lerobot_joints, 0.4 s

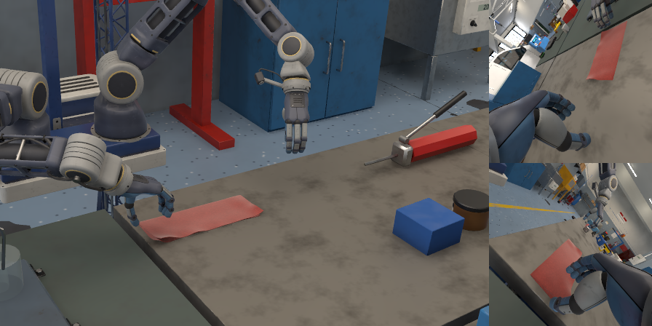R joints 46 86 97 87 -49 67 -54, 726 -47 946, 0 18 -98, 0 98 18, 48, tips 12 9 105, 18 70 105, 3 70 105, -10 70 102. L joints 71 36 52 99 6 37 -64, 680 340 1002, 0 0 -100, -87 50 0, 44, tips 12 -11 104, 18 -68 105, 3 -67 105, -10 -68 102. Torso joints 496. Camera 1868 -620 1720, -73 51 -45, 55 83 5
{"right_j1.pos": 45.9, "right_j2.pos": 85.6, "right_j3.pos": 97.4, "right_j4.pos": 86.9, "right_j5.pos": -49.2, "right_j6.pos": 66.8, "right_j7.pos": -53.8, "right_grip.pos": 59, "right_thumb_x.pos": 12.5, "right_thumb_y.pos": 9.3, "right_thumb_z.pos": 104.7, "right_index_x.pos": 18.0, "right_index_y.pos": 69.7, "right_index_z.pos": 105.2, "right_middle_x.pos": 3.2, "right_middle_y.pos": 69.9, "right_middle_z.pos": 105.0, "right_ring_x.pos": -10.3, "right_ring_y.pos": 69.8, "right_ring_z.pos": 102.3, "left_j1.pos": 71.0, "left_j2.pos": 35.7, "left_j3.pos": 52.2, "left_j4.pos": 98.8, "left_j5.pos": 6.5, "left_j6.pos": 37.1, "left_j7.pos": -64.2, "left_grip.pos": 55, "left_thumb_x.pos": 12.4, "left_thumb_y.pos": -11.0, "left_thumb_z.pos": 104.4, "left_index_x.pos": 17.8, "left_index_y.pos": -67.9, "left_index_z.pos": 104.9, "left_middle_x.pos": 3.4, "left_middle_y.pos": -67.4, "left_middle_z.pos": 105.1, "left_ring_x.pos": -10.3, "left_ring_y.pos": -68.1, "left_ring_z.pos": 102.2, "t1.pos": 495.9}

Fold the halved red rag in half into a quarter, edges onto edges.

{"right_j1.pos": 45.8, "right_j2.pos": 86.2, "right_j3.pos": 96.6, "right_j4.pos": 87.1, "right_j5.pos": -49.7, "right_j6.pos": 66.1, "right_j7.pos": -54.2, "right_grip.pos": 61, "right_thumb_x.pos": 12.5, "right_thumb_y.pos": 8.3, "right_thumb_z.pos": 104.7, "right_index_x.pos": 18.0, "right_index_y.pos": 69.9, "right_index_z.pos": 105.2, "right_middle_x.pos": 3.2, "right_middle_y.pos": 70.2, "right_middle_z.pos": 105.0, "right_ring_x.pos": -10.3, "right_ring_y.pos": 70.8, "right_ring_z.pos": 102.3, "left_j1.pos": 71.0, "left_j2.pos": 35.6, "left_j3.pos": 52.2, "left_j4.pos": 98.7, "left_j5.pos": 6.5, "left_j6.pos": 37.1, "left_j7.pos": -64.1, "left_grip.pos": 55, "left_thumb_x.pos": 12.6, "left_thumb_y.pos": -11.3, "left_thumb_z.pos": 104.4, "left_index_x.pos": 17.8, "left_index_y.pos": -68.0, "left_index_z.pos": 104.9, "left_middle_x.pos": 3.5, "left_middle_y.pos": -67.5, "left_middle_z.pos": 104.9, "left_ring_x.pos": -10.3, "left_ring_y.pos": -68.2, "left_ring_z.pos": 102.1, "t1.pos": 495.8}
